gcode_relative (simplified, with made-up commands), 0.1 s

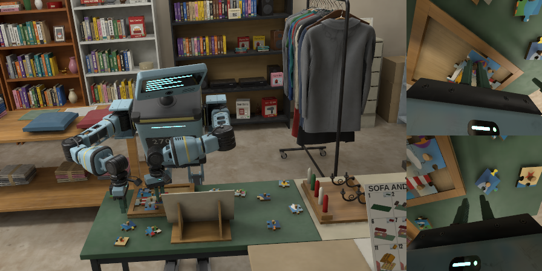R 560 -177 70, -1 0 -100, 100 2 -1, 26. L 486 -29 66, 0 0 -100, 38 -92 0, 11. Base. Camera 1976 233 962, -93 -3 -38, -1 100 -6

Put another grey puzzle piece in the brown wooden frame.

T2 G91 G1 X-0.1 Y-0.1 Z-1.2 A0.0 B0.0 C0.0 S0.5
